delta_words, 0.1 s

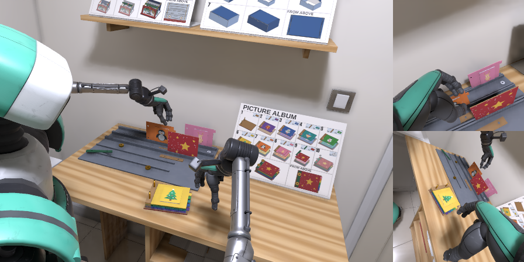R 69 511 615, 0 100 -2, -39 2 92, 86, tips 16 -4 124, 24 97 126, 6 97 125, -10 41 66, -21 39 60. L -90 514 1088, 35 94 0, -30 12 -95, 22, tips 15 -28 124, 23 -64 125, 6 -67 125, -10 -40 65, -21 -39 59. Base. Camera 679, 3 45 89, 100 -8 0

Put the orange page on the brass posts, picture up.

R right 0 close 1t500500500i500500500m500500500r500500500l501500500 L right 10 down 15 away 34 ccw 2 close 5t500495499i500502499m500503499r500500499l500500499 B500500500
